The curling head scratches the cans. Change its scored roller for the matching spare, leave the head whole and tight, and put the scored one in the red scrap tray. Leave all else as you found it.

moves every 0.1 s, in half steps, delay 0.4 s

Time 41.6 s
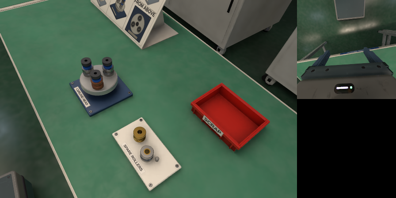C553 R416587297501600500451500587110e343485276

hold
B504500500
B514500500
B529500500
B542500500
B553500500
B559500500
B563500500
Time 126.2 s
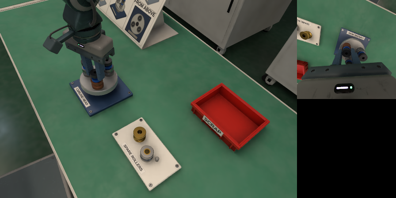C553 R471606350501600500413501549027e417493308

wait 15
R500498500500484500500
R500498500500454500500
R500498500500430502500
R500498500500420502500
R500498498500418500500
R500498498500418500500
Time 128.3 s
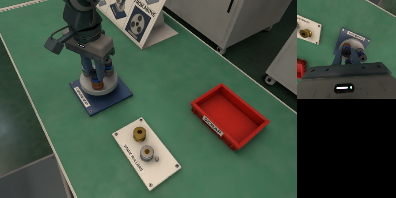C553 R471606350501600500407501536027e417493307

R500498498500418500500
R500498500500418500500
R500498500498418500500
R500498500500418500500
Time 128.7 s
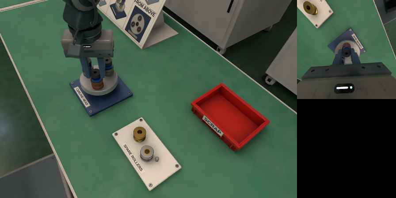C553 R472606350500600501402501478027e419494304

R500498500500418500500
R500498500500418500500
R500500500500418500500
R500500500498418500500
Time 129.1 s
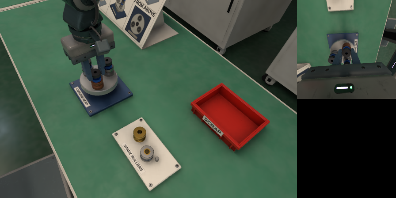C553 R472606351500600500431501427027e421495301

R500500500498418500500
R500500500500418500500
R500500500500418500500
R500500500498418500500
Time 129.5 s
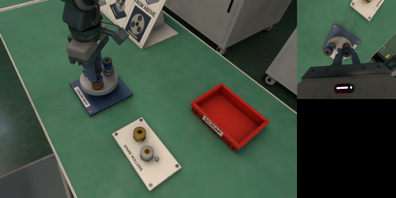C553 R472606351500600500484500401027e424496297

R500500500498420500500
R500500500500426502500
R500500500500430502500
R498500500500432500500
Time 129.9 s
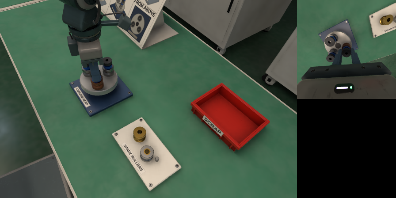C553 R471606351500600500543500410027e428498292

R500500500500454500500
R500500500500482500500
hold
R500500500500500500500
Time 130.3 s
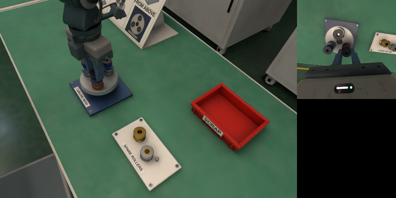C553 R471606351500600499582499443027e432502286

hold
hold
hold
R500498500
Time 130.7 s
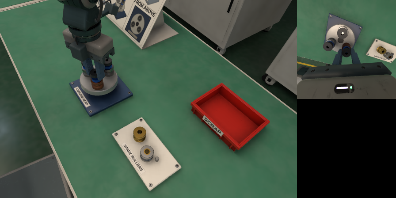C553 R471606351500600499587499451027e434504284

Re508508489
R500496500
R500500500
hold
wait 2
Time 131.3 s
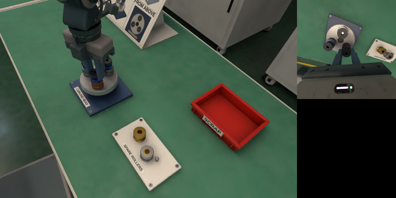C553 R471606351500600499587499450027e436505282

hold
hold
hold
hold
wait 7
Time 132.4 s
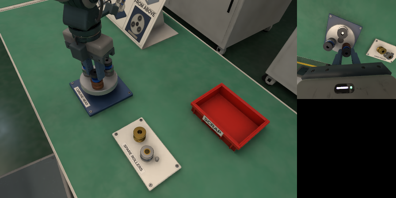C553 R471606351500600499587499450027e436505282

hold
hold
R500500500500500500515
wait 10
R500500500500514500500
R500500500500538500500
R500500500500556500500
R500498500500564500500
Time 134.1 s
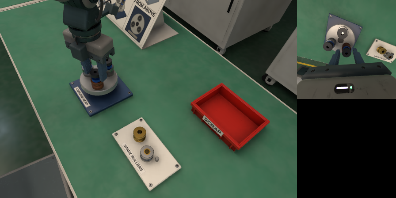C553 R471606351500600499587499450042e436505282

R500500500500564500500
R500500500500564500500
R498500500500564500500
R500498500500564498500
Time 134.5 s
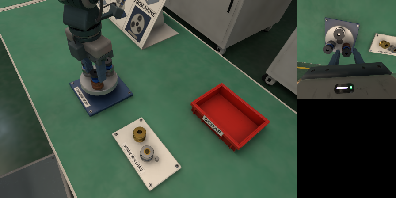C553 R471606351500600499569500428042e433502286

R500500500500562498500
R500500500500562500500
R500500500502564500500
R500500500500564500500
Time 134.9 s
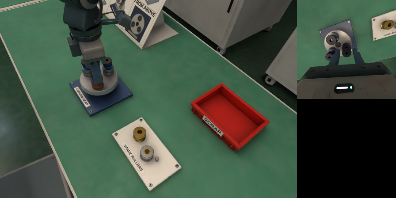C553 R471606351500600500528500404042e429499291

R498500498500564500500
R500500500500562500500
R500498500500562500500
R500498500500564500500
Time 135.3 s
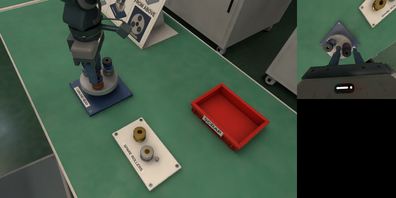C553 R472606351500600500482500402042e426497295

R500500500500564500500
R498500500500564500500
R500500500500562500500
R500500500500562500500
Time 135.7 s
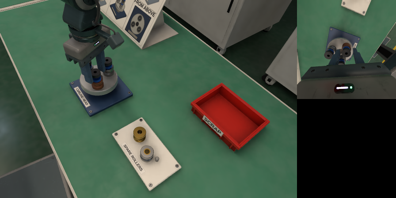C553 R472606351500600500440500420042e423495299

R500500500500564500500
R500500500500564498500
R500500500500564498500
R500500498500562500500
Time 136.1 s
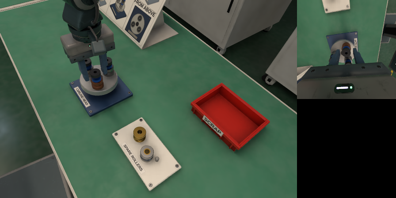C553 R471606351500600500411500455042e421494302

R502500498500562500500
R500500500500564500500
R500500502500564500500
R500500500502550500500
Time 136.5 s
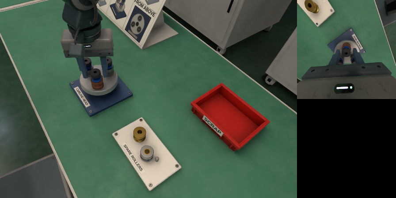C553 R471606350501600500400501500042e419493305

R500498500500524500500
R500498500500506500500
R500500500
hold
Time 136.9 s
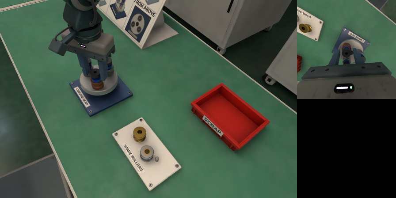C553 R471606350501600500410501544042e417493307

hold
hold
hold
R500500500500500500495
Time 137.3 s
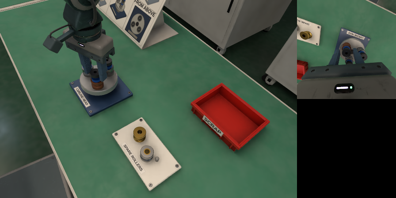C553 R471606350501600500413501550042e417493307

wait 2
R500500500500500500495
hold
R500500500500500500495
hold
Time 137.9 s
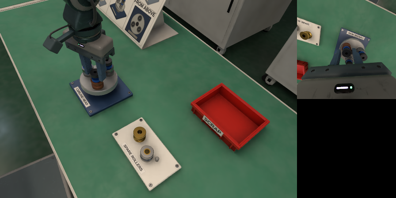C553 R471606350501600500413501550037e417493307

R500500500500500500495
hold
hold
hold
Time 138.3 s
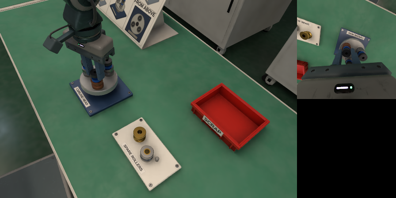C553 R471606350501600500413501550027e417493307

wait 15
R500500500500482500500
R500500500500450500500
R500500500500426500500
R500500500500418500500
R500500500500418500500
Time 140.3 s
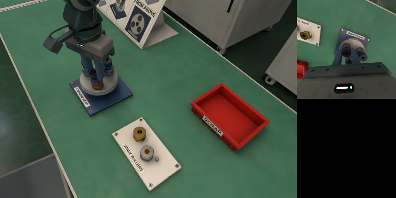C553 R471606350501600500411501546027e417493307

R500500500500418500500
R500500500498418500500
R500500500498418500500
R500500500500418500500
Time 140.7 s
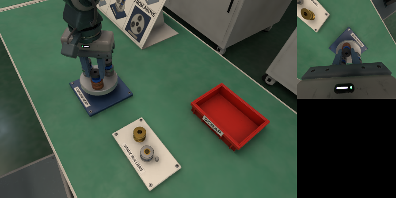C553 R472606350501600501400501491027e419494304

R500500500500418502500
R500500500500418502500
R500500500500418500500
R500500500500418500500
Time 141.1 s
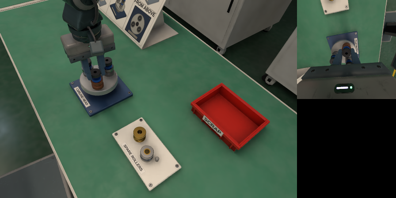C553 R472606351501600500423501437027e421494301

R500500500500418500500
R500500500500418500500
R500500500498418500500
R500500500498418500500
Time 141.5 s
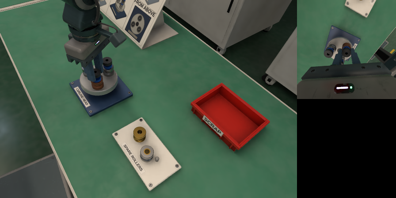C553 R472606351500600500472500404027e424496297

R500500500500418500500
R500500500500420500500
R500500500500424500500
R498500500500426502500
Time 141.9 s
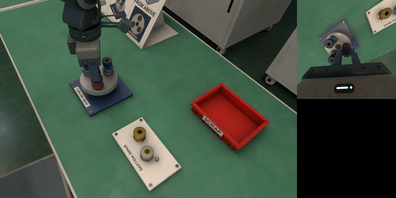C553 R472606351500600500531500405027e427498292

R498500500500434502500
R500500500500462500500
R500500500500488500500
hold
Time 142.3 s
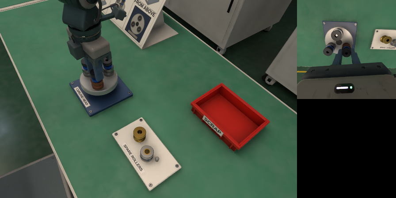C553 R471606351500600499577500436027e431501287

hold
R500500500500500500500
R500498500
Re506506491
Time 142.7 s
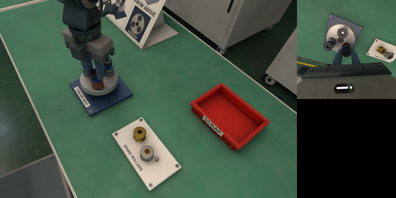C553 R471606351500600499587500450027e435504283

R500496500
Re508508489
hold
Re508508491
hold
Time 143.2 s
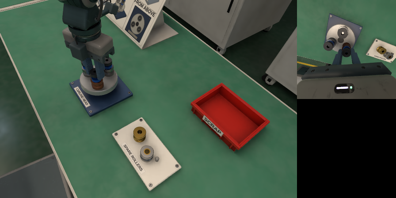C553 R471605351500600499587500450027e435505282

R500498500e508508491
hold
R500498498e506508489
R500498498
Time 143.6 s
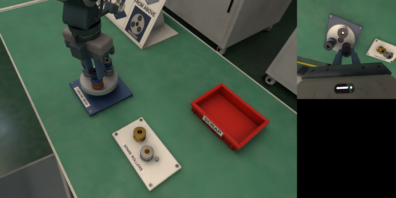C553 R471605351500600499587500450027e437506281

Re508508491
R500498502
hold
hold
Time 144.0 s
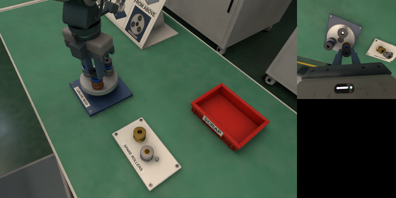C553 R471605351500600499587500450027e438508279

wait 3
R500494500500502500504e501504494
R498488500e504506488
R498482500500506500500
R500478500502510500500e500502488
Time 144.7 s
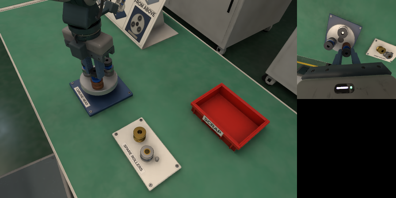C553 R471605351500600499587500450027e439509278

R500482500500512500500
R500492498500516502500
R499500496500520502500
R497500491500524500500
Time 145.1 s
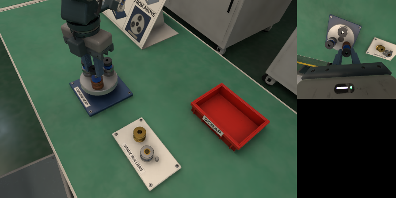C553 R471601351500600500585500447027e439509276

R496500485500528500500
R497500481500532500500
R496502477500534500500
R494502473500534500500
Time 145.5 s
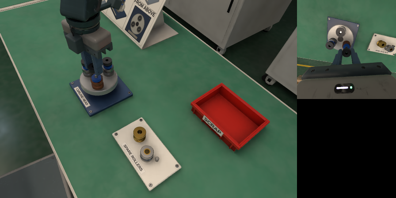C553 R471601350499600500576500436027e437508276

R493500470500536500500
R493500470500536500500
R493500470500536500500
R495500471500536500500
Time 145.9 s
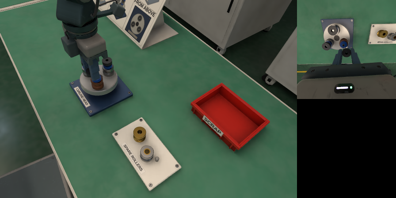C553 R470601346499600500559500419027e432504275

R494500473498536500500
R494500475500536500500e466480513
R493502479500536500500
R491502480500536500500
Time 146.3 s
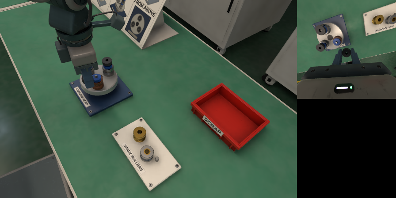C553 R469601339499600500535501406027e425500275

R493504481500534500500
R493508481500534500500
R491510480500536500500
R493512481500536500500
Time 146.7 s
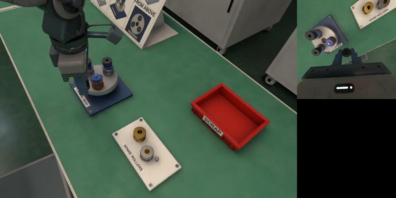C553 R467601334499600500506500400027e419496277

R491516480500536500500
R491518482500534500500
R493520483498534500500
R493522483500534500500
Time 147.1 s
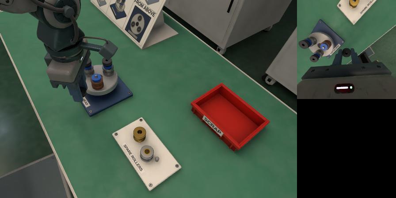C553 R466603330499600501483501401027e415494279

R494524485500536500500
R494524487500536500500
R495526491500534500500
R495528493500534500500
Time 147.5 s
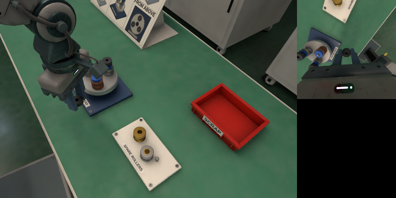C553 R464608327500600501459500409027e413493281

R495532495500534500500
R495534495500534500500
R495536495500532500500
R496538497500528500500
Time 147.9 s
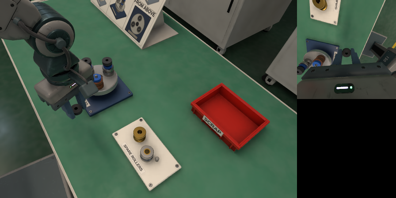C553 R463613324500600501437500422027e415493283

R496538497500524500500
R498536498498520500500
R498528498500516500500
R500522500500512500500
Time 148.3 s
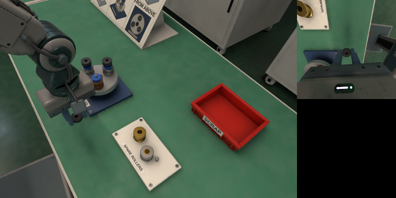C553 R462621323500600501421500439027e420495285

R500516500500508500500
R500510500500504500500
R500504500500502500500
hold
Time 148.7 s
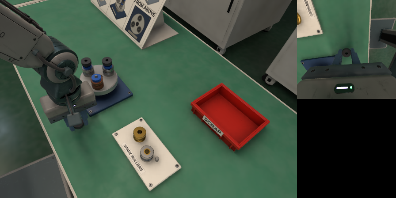C553 R462628323500600501414500449027e425497287

hold
hold
hold
R500502500
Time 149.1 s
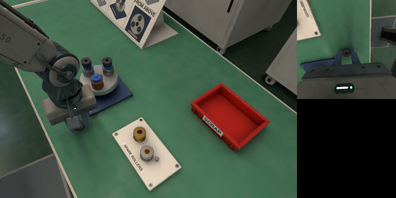C553 R462629323500600501413500451027e426498288

R500504500
R500506500
R498506500
R498506500
R500506500
R500506500
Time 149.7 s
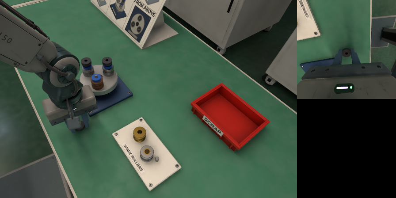C553 R462630323500600501413500451027e427498288

R500506500
R500506500
hold
R500500500
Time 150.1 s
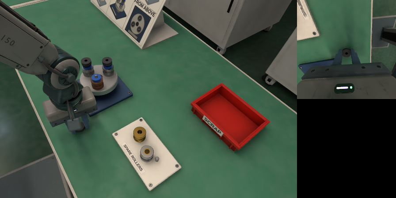C553 R462631323500600501413500451027e428499289

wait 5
R500500500500500500514
R500500500500500500510
hold
hold
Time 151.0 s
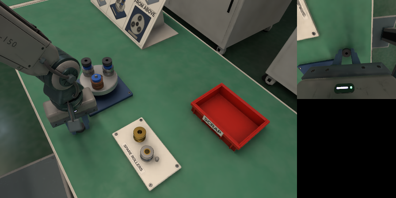C553 R462632323500600501413500451027e428499289

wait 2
R500492500
R500482500
R498464498
R498448500500502500500
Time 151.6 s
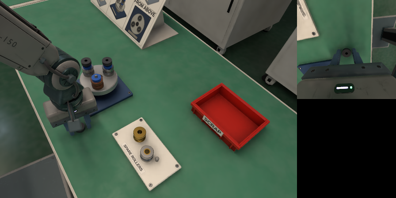C553 R462632323500600501413500451037e428499289

R501432506
R504422513
R509420522
R514428529
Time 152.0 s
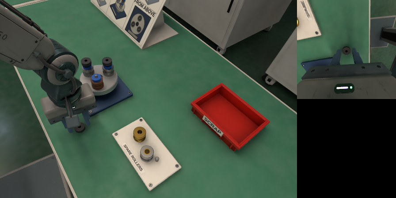C553 R461625323500600501413500451037e422496287

R518444537
R519460546500500500500
R519472560
R521480572
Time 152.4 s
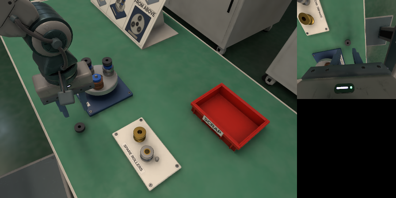C553 R463609327500600501413500451037e410490289

R524490577
R525500573
R518520552
R510538528
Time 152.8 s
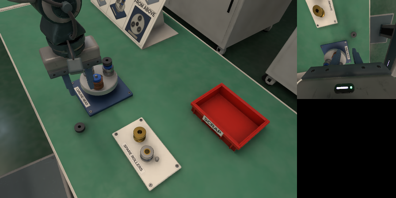C553 R467602339500600500413500451037e413491292

R504538511
R502526502
R500512498
hold
